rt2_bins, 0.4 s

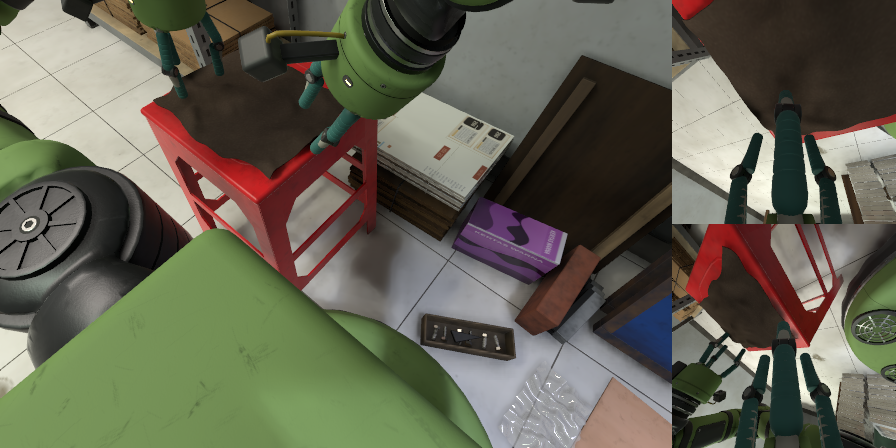R 308 235 515, 0 52 -86, 0 -86 -52, 47. L 296 488 466, 0 16 -99, 0 -99 -16, 63. Camera 101 43 771, 38 33 -86, 65 -76 0

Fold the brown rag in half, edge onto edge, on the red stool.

0 99 164 111 156 128 129 156 107 146 134 169 128 130 134
